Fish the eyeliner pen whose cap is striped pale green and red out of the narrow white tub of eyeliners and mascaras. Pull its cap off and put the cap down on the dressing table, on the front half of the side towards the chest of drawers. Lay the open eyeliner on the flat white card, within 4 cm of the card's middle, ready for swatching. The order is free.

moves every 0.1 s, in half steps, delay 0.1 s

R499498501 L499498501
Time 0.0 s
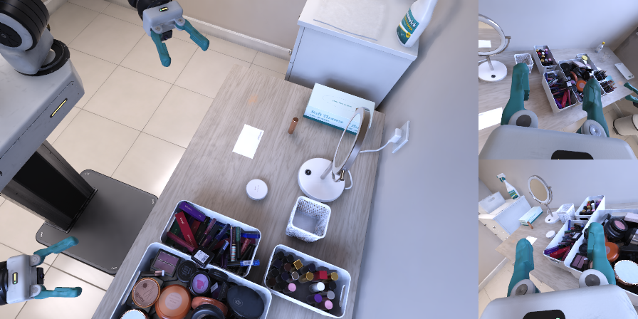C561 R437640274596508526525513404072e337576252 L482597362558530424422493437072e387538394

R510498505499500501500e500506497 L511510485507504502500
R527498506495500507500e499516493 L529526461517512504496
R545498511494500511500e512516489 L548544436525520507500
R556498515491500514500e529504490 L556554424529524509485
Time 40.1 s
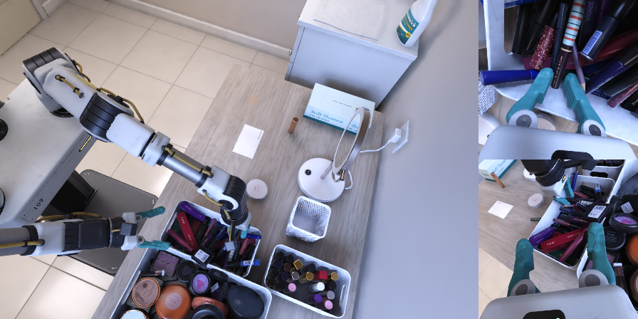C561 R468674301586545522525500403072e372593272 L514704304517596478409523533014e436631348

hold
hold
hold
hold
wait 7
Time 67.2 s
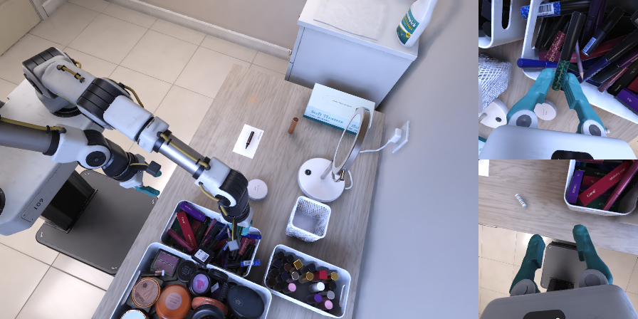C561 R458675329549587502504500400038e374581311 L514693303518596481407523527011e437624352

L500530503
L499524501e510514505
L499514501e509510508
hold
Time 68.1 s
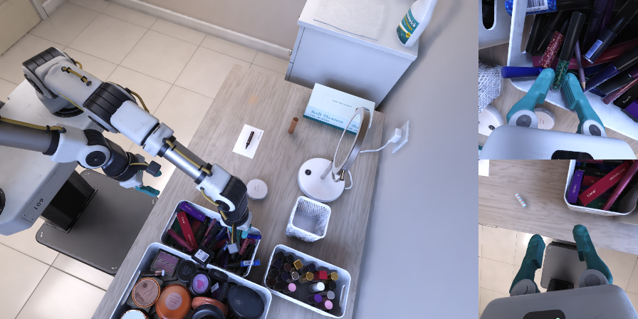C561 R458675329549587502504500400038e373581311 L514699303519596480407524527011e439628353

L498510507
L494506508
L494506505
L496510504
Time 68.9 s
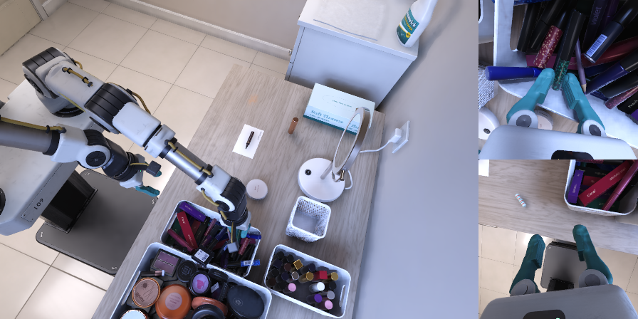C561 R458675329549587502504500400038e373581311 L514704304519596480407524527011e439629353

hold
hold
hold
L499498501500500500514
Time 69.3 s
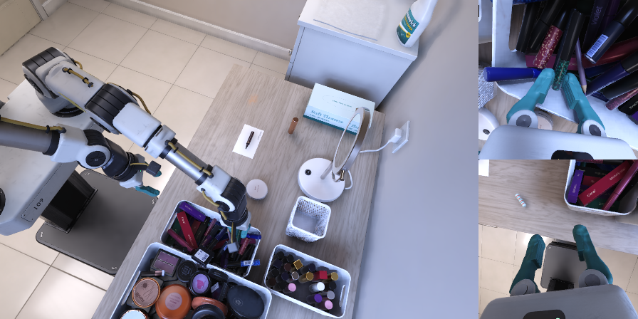C561 R458675329549587502504500400038e373581311 L514704304519596480407524527011e439629353

L499498501500500500505
hold
hold
hold
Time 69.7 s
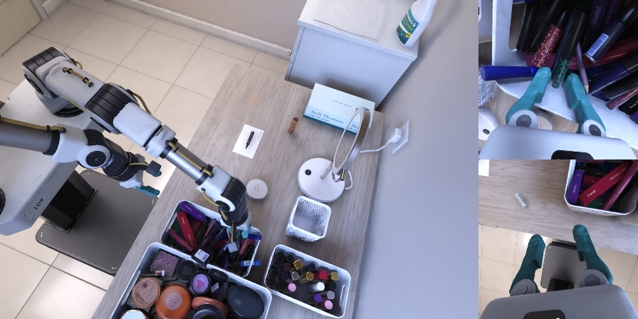C561 R458675329549587502504500400038e373581311 L514704304519596480407524527016e439629353

hold
hold
L500494500
L501490499
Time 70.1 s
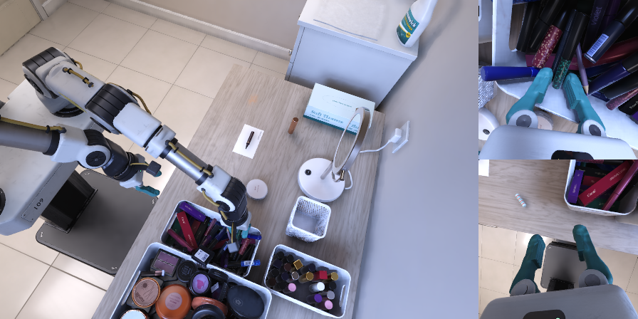C561 R458675329549587502504500400038e373581311 L514704304519596480407524527016e439629353

L504488499
L503486497
L503480497
L497468497
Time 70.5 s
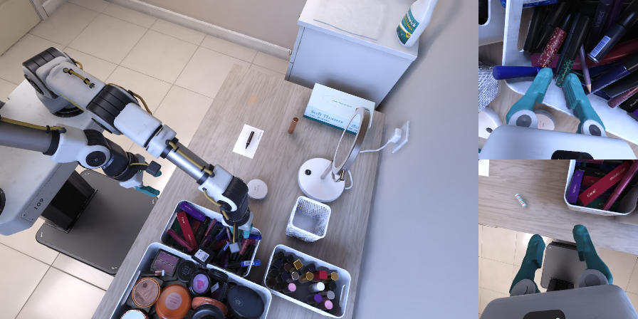C561 R458675329549587502504500400038e373581311 L515702304519596480407524527016e440630353

L494450500e486480491
L485436508e470456487
L474428525499496496500e454426487
L462428544496488493511e435402493
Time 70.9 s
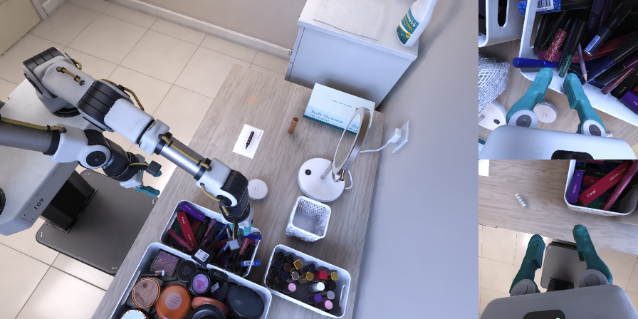C561 R458675329549587502504500400038e374581311 L514692304519596480407524527016e437625352

L454430562494480490500e422396502
L450434571492476488521
L452438572492474488500
L457450563494478490511
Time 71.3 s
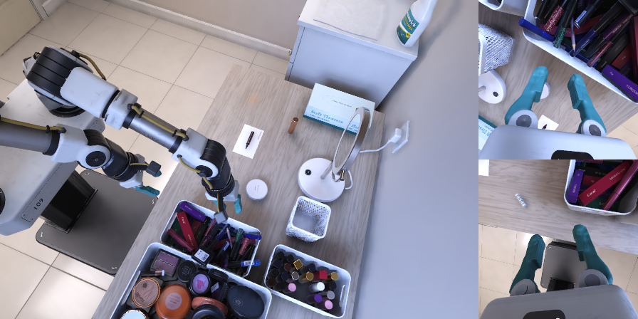C561 R458675329549587502504500400038e374581311 L506679316529593478406532513036e423605352

L463462552495482494500
L475476535497488497500
L486488518
L496496504501498499500
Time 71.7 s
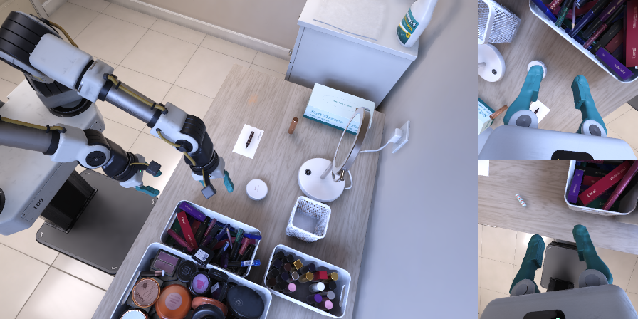C561 R458675329549587502504500400038e374581311 L500672325535591478407537501039e413593359

hold
hold
hold
hold
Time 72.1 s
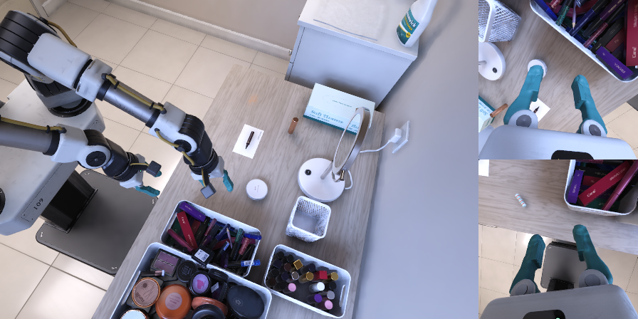C561 R458675329549587502504500400038e374581311 L500672325536591479407537501039e412593359

hold
hold
hold
hold
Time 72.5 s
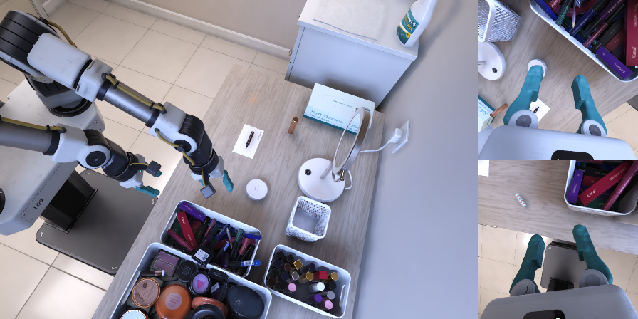C561 R458675329549587502504500400038e374581311 L500672325536591479407537501039e412593359

hold
hold
hold
hold
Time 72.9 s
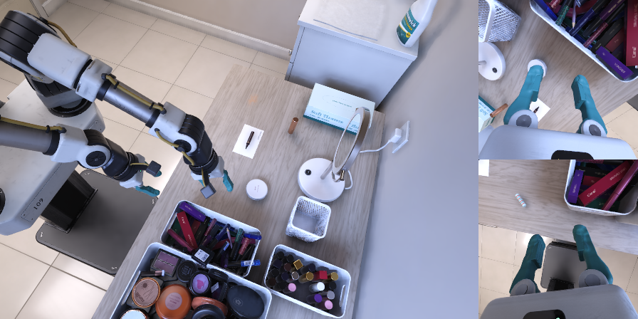C561 R458675329549587502504500400038e374581311 L500672325536591479407537501039e412593359

done
